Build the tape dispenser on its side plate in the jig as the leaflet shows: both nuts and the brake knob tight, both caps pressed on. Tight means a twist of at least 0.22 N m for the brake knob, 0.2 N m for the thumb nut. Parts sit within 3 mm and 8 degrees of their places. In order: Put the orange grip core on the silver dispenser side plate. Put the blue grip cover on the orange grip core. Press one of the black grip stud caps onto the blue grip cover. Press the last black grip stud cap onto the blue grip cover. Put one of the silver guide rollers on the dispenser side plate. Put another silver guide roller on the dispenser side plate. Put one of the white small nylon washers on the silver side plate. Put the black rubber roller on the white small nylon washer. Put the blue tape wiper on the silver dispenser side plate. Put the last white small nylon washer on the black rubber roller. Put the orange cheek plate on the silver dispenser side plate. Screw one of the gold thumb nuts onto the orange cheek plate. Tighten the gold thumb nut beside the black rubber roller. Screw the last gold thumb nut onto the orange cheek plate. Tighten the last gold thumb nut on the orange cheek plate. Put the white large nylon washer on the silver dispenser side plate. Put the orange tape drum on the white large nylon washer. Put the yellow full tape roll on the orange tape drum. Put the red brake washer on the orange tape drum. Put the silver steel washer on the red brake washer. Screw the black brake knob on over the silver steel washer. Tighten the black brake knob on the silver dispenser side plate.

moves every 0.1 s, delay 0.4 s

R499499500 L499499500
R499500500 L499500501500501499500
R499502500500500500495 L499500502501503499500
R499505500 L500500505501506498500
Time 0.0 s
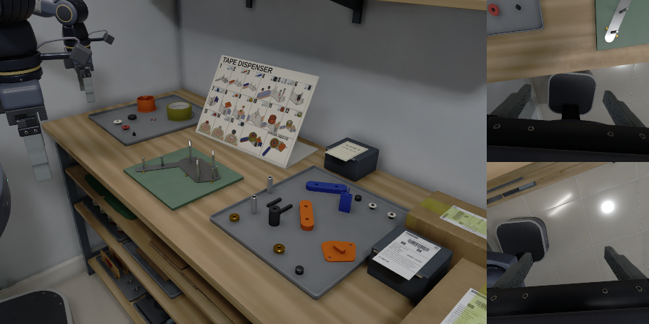C528 R422571382500600500547500412110e345513397 L385594528500600500547500412110e309516536

R500508500500501500496 L502500508501510497500
R500512499 L503501511502513495500
R500514498500501500496 L503502513502515494500
R500515497 L503501513502517493500
R500515497500500499495 L503500513502517493500
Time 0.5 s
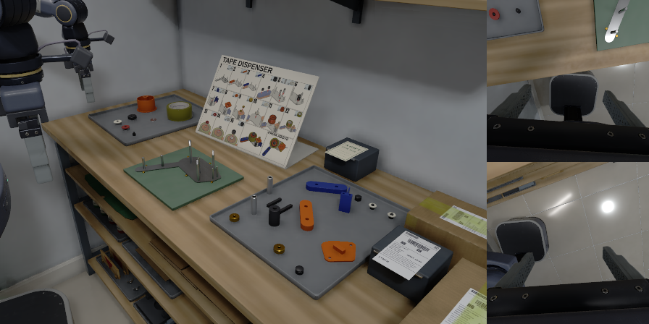C528 R422573382500600500547500412101e345513397 L385594530502600501542500409110e308516537

R500516498500501499500 L503500513501517493500
R501515498500501500495 L504500513501517494500
R502515498 L504500513500517494500
R502515498500500500496 L504500512500517493500
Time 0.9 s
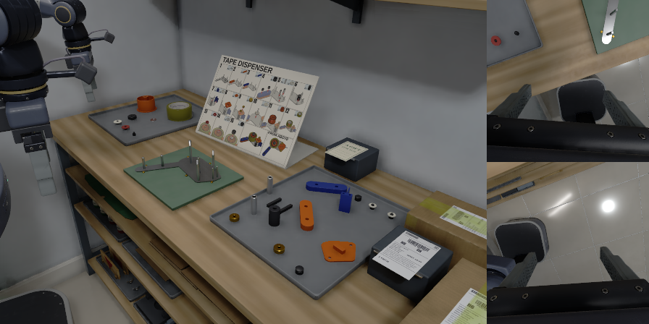C528 R423580381500600500546500411092e346514397 L387595535512599502517500402110e305516539

R502516498500501499500 L503500512500517493500
R502516498500501499495 L503500512499517493500
R501516498500501500500 L504500512498517493500
R501515498500501500496 L504501513498517493500
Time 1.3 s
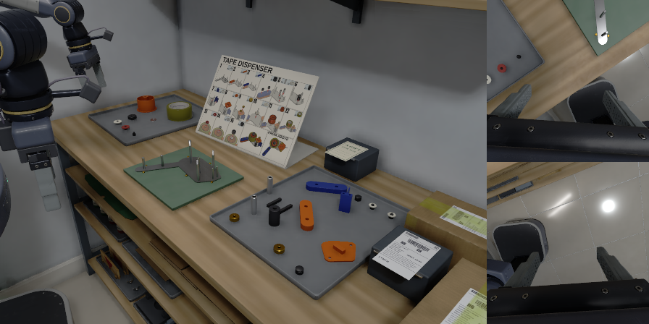C528 R424586380500600500546501411083e349514397 L389596540521598498493500400110e302516542

R501515497 L504500512498517494500
R501515497500501500495 L503500512498517494500
R501515498 L503500511498517494500
R500515498499501500496 L503500511497516494500
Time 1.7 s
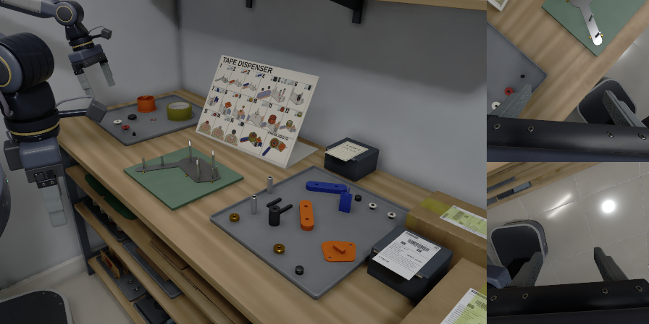C528 R425593379500600500544500410074e351515396 L391596545529595490468499405110e299517546

R500515498 L503500510496516494500
R501516498500501499496 L502500510496517494500
R502515498 L502499510496518495500
R501512498 L502500510496517495500
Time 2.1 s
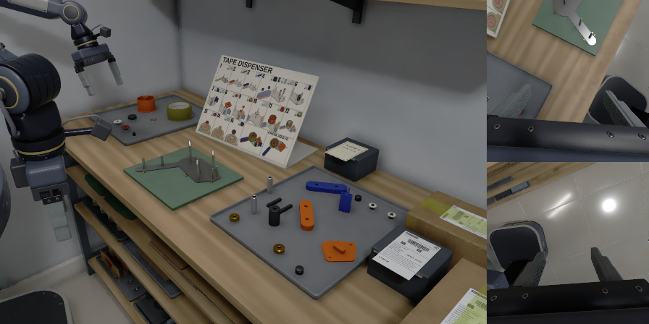C528 R426599378500600500543500410065e354516396 L393596550533593481449500414110e300520550

R500509498 L502501511495517495500
R500506499 L502502511495517496500
R500503499 L501501510495516496500
R500501499500500500503 L500501508496514497500
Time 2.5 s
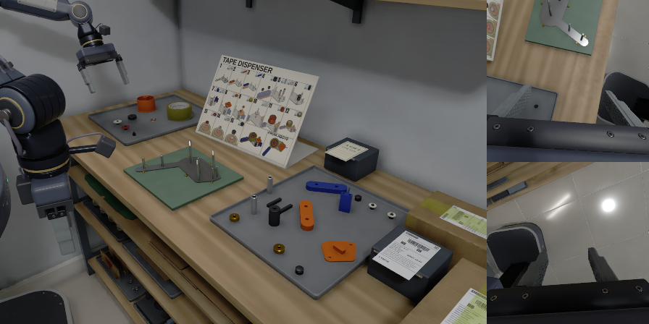C528 R427606377500600500542500409061e357517395 L394596554533588467429500429110e302524556

L500500506496510498500
R499499500 L500500504498507499500
R499499500500500500496 L499500502499504499500
L499500500
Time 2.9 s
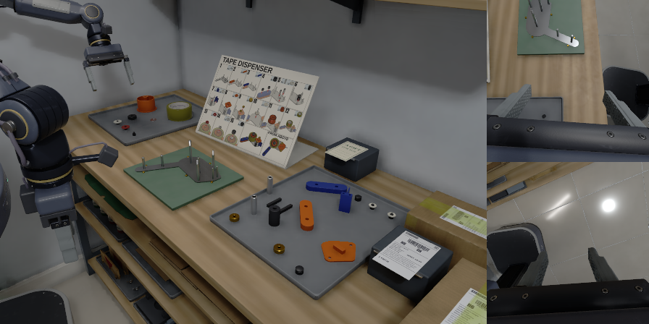C528 R427608377500600500542500409061e358517395 L395597558529584453415500448110e306530563

hold
R499499500500500500506
hold
hold
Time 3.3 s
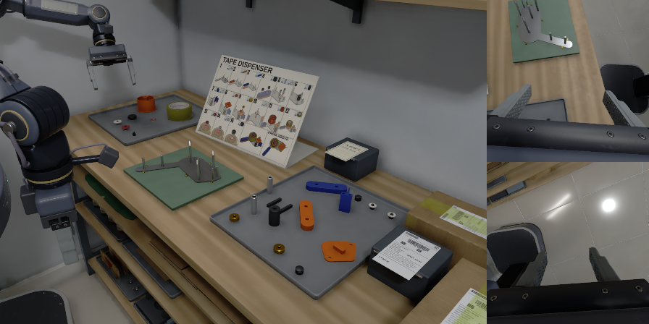C528 R427608377500600500542500409064e358517395 L396597560525582448410500456110e308532565

hold
hold
hold
hold
R498499500 L498499500
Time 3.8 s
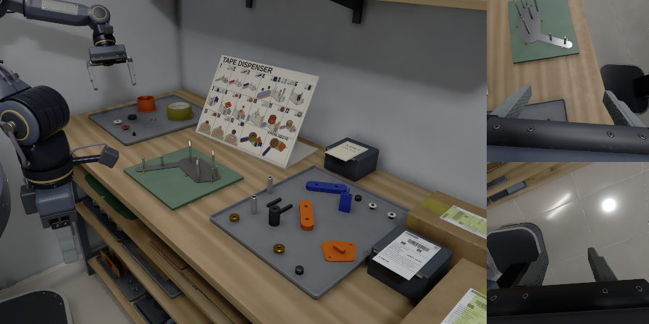C528 R427608377500600500542500409060e358517395 L396597560525582448410500456110e308532565

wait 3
L499499500
B500495505
B499488513
B499479523
B498472532
B498463541
B498456549
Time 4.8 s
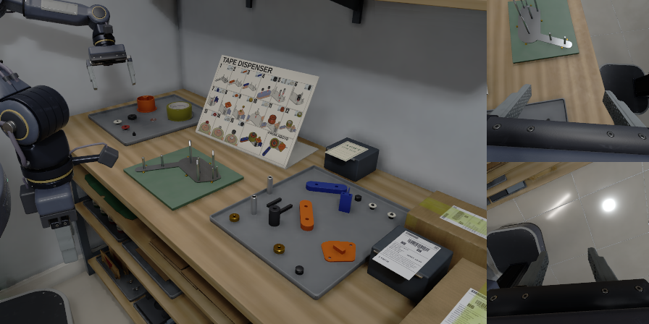C528 R428608377500600500543500410060e360517394 L395597560526582449411500455110e307532563

B499450555
B499443564
B499438568
B499434573
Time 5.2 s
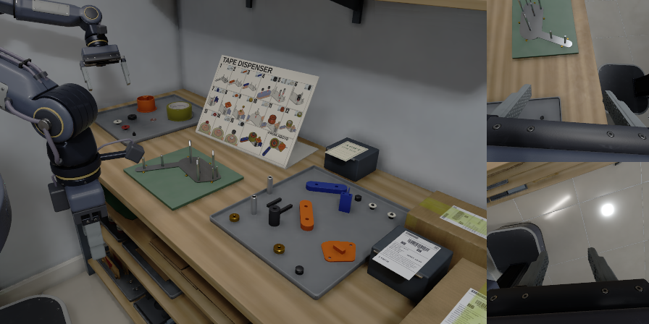C528 R441608379500600500552500415060e373517389 L390597558531582451416500446110e302532551

B499430577
B499427581
B499427581
B500425584
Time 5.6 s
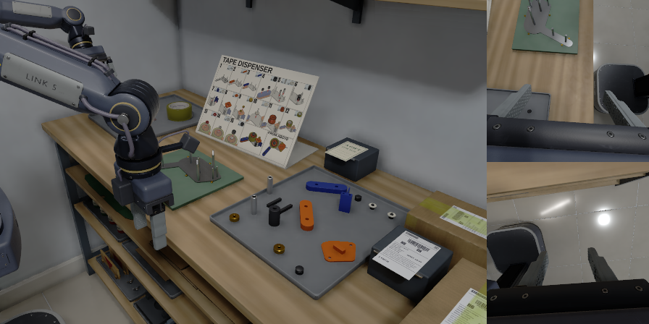C528 R469608387500600500569500427060e398517383 L381597551540582459429500430110e297532529

B500427580
B500428580
B499431577
B499432576
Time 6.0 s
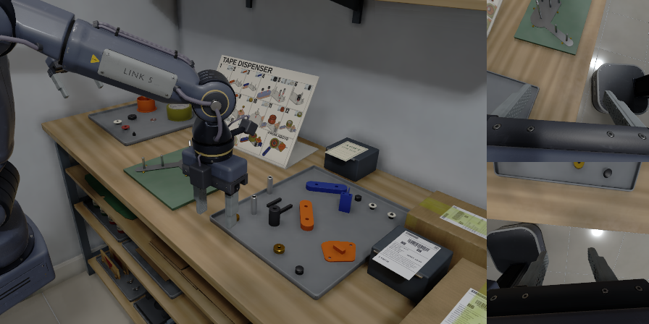C528 R494608401500600500582500443060e429517383 L374597543548582468445500416110e296532500

B499436570
B499442564
B499449557
B498456549
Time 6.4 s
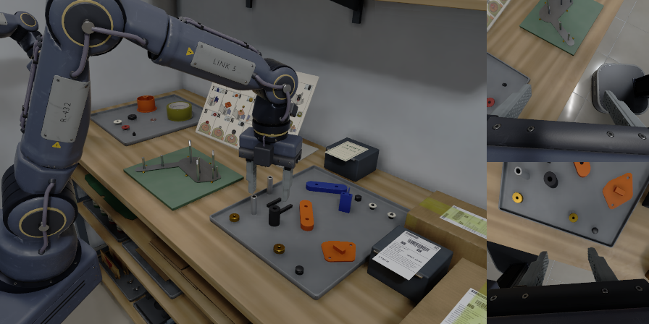C528 R519608425500600500594500466060e457517389 L367597532554582482468500405110e302532474

B498461543
B498468535
B499477525
B499486515
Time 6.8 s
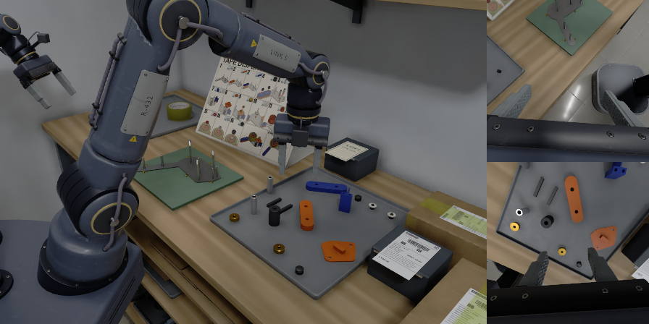C528 R532608444500600500598500482060e478517398 L365597524557582491485500401110e310532455

R498498499 B500495507
hold
hold
hold
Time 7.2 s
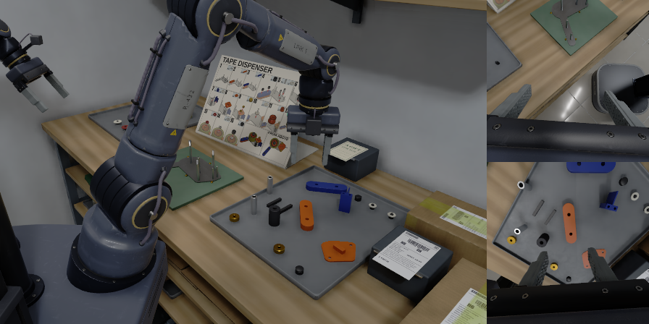C528 R538609453500600500600500490060e487517403 L364597519557582496492500400110e315532447

hold
R500504499
R499510499500500500496
R500520499
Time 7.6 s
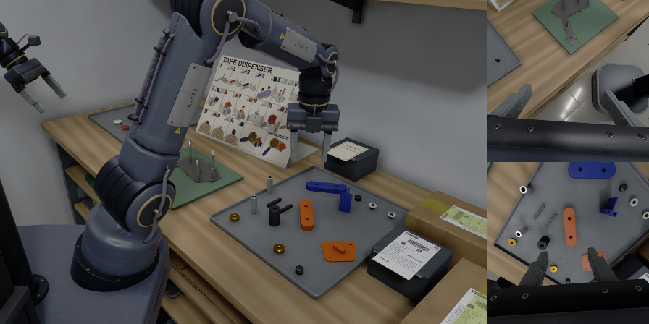C528 R537608454500600500600500491060e487517403 L364597519557582496493500400110e315532446

R501529499500500500493
R501536499
R501540499500500500497
R501541500
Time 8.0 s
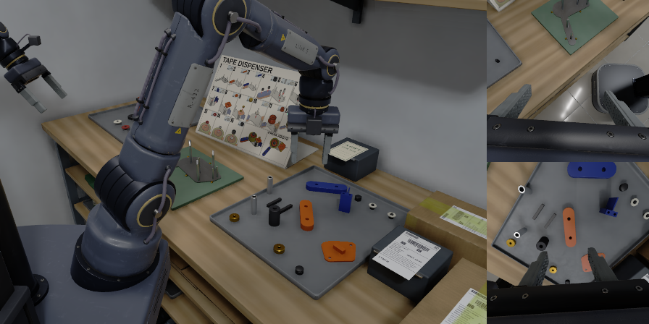C528 R538612454500600500600500491059e488518405 L364597519557582496493500400110e315532446

R501541501
R502536500
R502529498
R501522499
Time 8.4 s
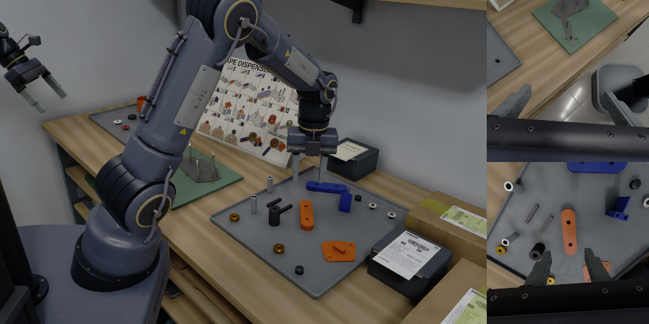C528 R538629454499600499600501491050e494522411 L364597519557582496493500400110e315532446

R500519500501500500503
R499515501
R499512500
R499508500500500499500
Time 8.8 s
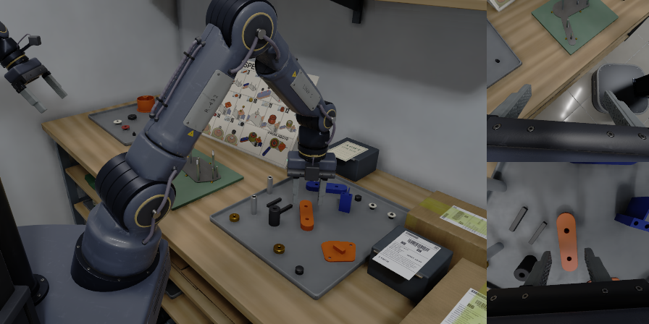C528 R539641454499600499600501491050e499527417 L364597519557582496493500400110e315532446

R499505499500500499495
R499502499500500500500
R500500499
hold
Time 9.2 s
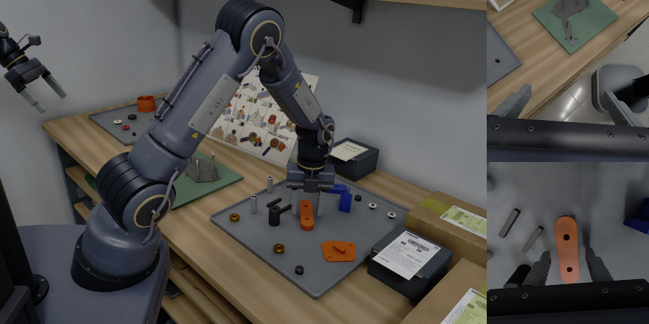C528 R539647454499600500600501491053e502530419 L364597519557582496493500400110e315532446

hold
hold
hold
R500499499500500500472
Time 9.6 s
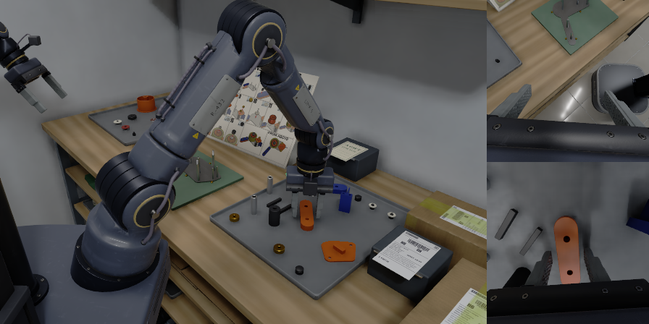C528 R539649454500600500600500491048e502530420 L364597519557582496493500400110e315532446

hold
hold
hold
hold
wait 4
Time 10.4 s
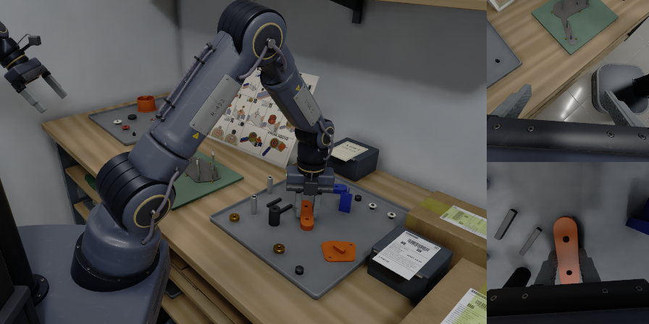C528 R539649454500600500600500491030e502530420 L364597519557582496493500400110e315532446

hold
R499496499
R500492499
R500484500
R500477500
R497471501500501500500
R493468502500502500500
R486466506500505500500
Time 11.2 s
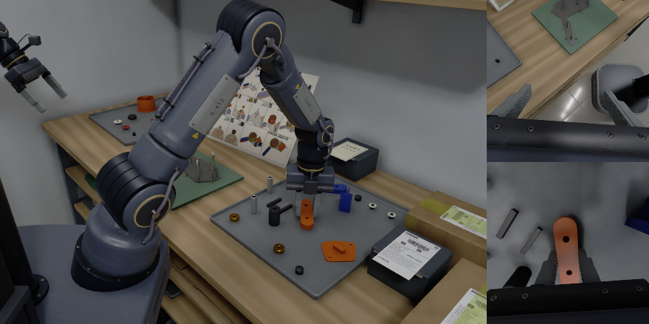C528 R539646454499600500600501491030e501529418 L364597519557582496493500400110e315532446

R479467510500508500500
R473470513500510500500
R468472515500511500500
R463478516500512500500
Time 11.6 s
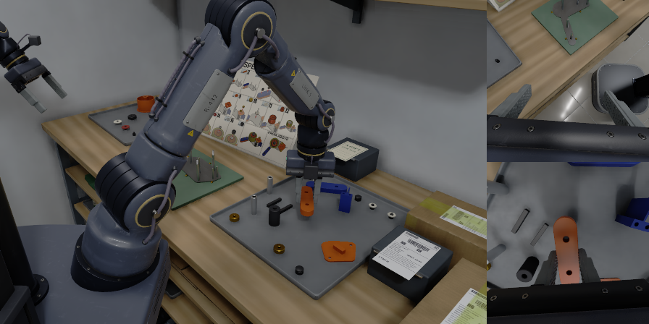C528 R537634455500600500599500488030e495523413 L364597519557582496493500400110e315532446

R459482518500513500500
R458490521500513501500
R459497522500513501500
R458500523500514500500
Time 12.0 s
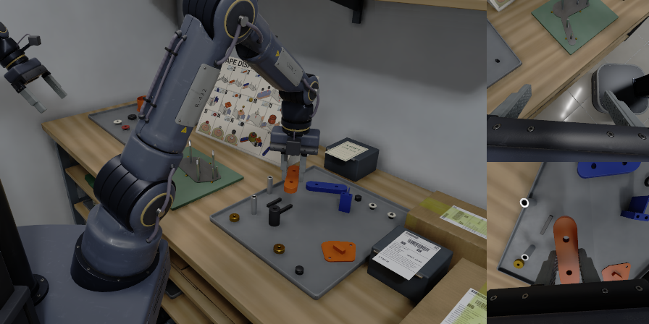C528 R524621462500600500596500472030e488518408 L364597519557582496493500400110e315532446

R458499521500514500500
R459499520500514500500
R458500521501514501500
R457501521501514501500
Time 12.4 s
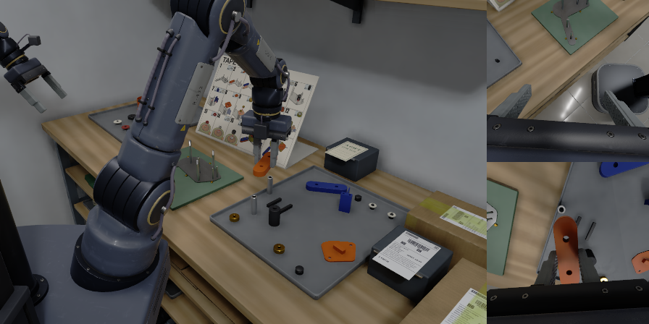C528 R509619471500600500590500456030e485517410 L364597519557582496493500400110e315532446

R458501520500514500500
R457499520500514500500
R456498520500514500500
R456498522500514500500
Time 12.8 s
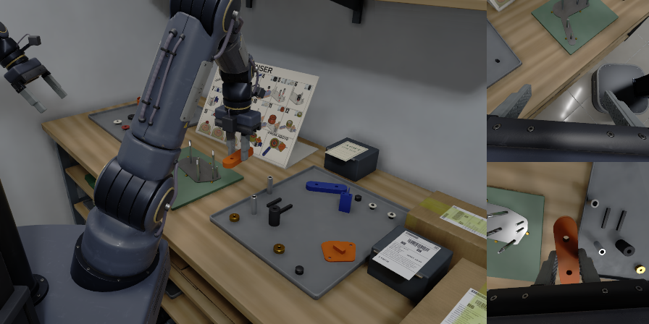C528 R489619481500600500578500437030e484518415 L364597519557582496493500400110e315532446

R456499523500514500500
R457499523501514501500
R458499521501514501500
R459500522500514500500e484508526
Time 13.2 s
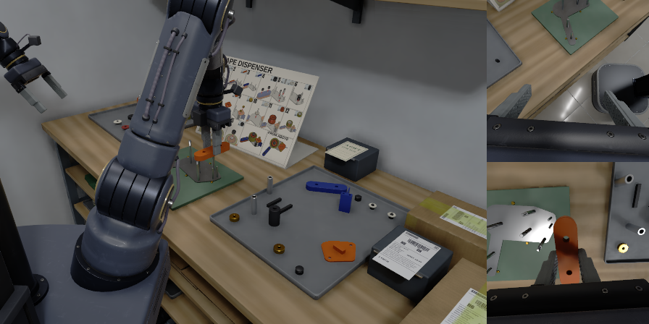C528 R473619489500600499565499424030e480519425 L364597519557582496493500400110e315532446

R459501524500514500500
R459501525500513500500
R462501522501512500500
R469506518501509500500
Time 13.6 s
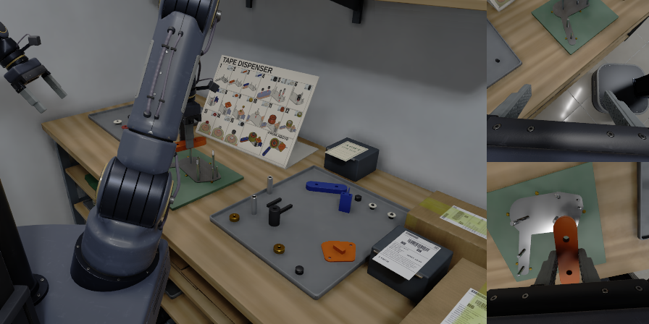C528 R456619499500600499549500413030e473521435 L364597519557582496493500400110e315532446

R476513515501506501500
R482520512
R487523509500502500500
R491522506
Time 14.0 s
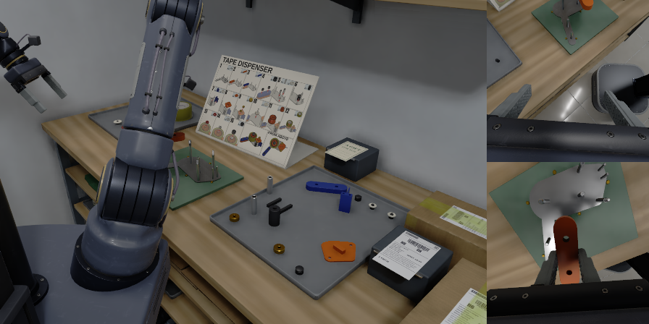C528 R438621510500600499530499405030e464526445 L363597519557582496493500400110e315532446

R493519504
R496513503
R497508502
R499503501
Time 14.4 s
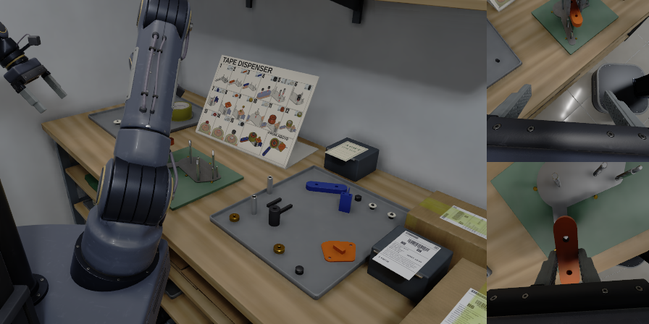C528 R432630514500600499527499404030e459531453 L363597519557582496493500400110e315532446

hold
hold
R500499499
hold
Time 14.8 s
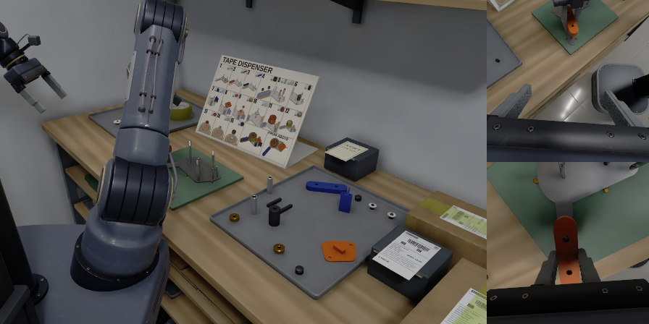C528 R430634516500600499527499404030e457533456 L363597519557582496493500400110e315532446

hold
R500500498501499500500
R500501498
R500501498
R500502498
R500502497
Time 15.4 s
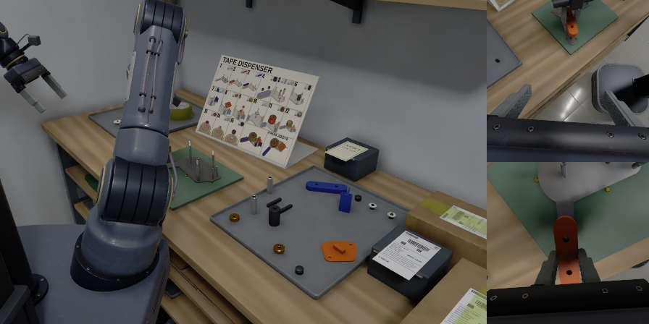C528 R430634516500600500527500404030e457533455 L363597519557582496493500400110e315532446

R501503498501500501500
R501503499
R500504499
R499504499
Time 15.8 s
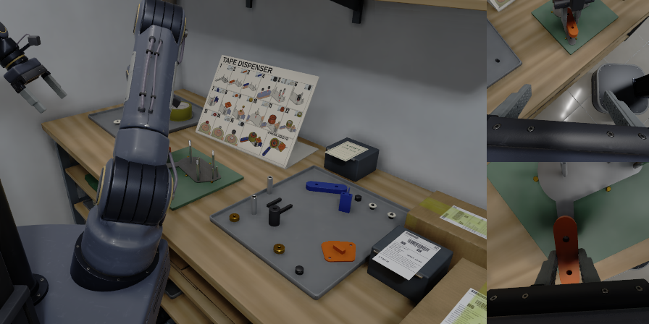C528 R430635515500600500528500404030e457533455 L363597519557582496493500400110e315532446

R500504499
hold
hold
hold
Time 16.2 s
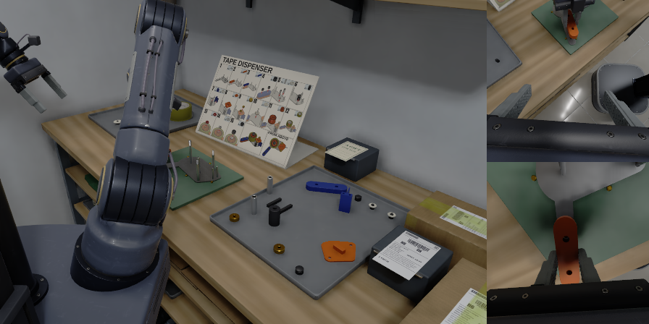C528 R430637515499600501528501404030e457533456 L363597519557582496493500400110e315532446

R500502500
R500504500
R501506499
R501507499
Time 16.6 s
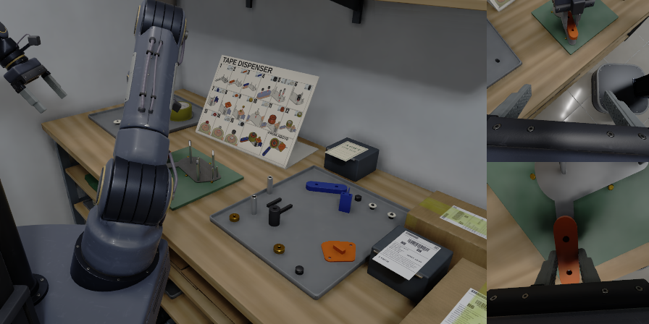C528 R430638515499600501528501404030e457534456 L363597519557582496493500400110e315532446

R501508500
R501509501
R501509500
R501509498
